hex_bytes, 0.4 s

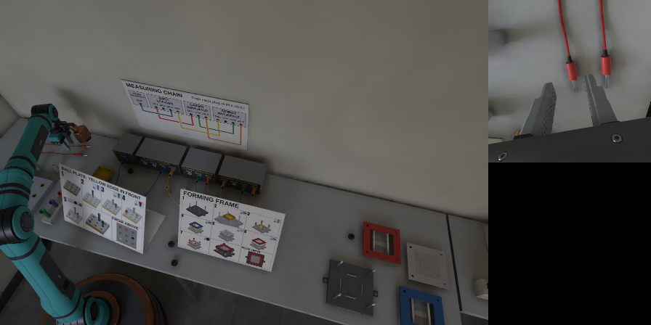R -875 1175 913, 0 100 0, 4 0 100, 34. Base. Camera 1268, 1 82 57, 100 -1 0

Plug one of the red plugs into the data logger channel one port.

7C28028C38037FF855B1E800800800
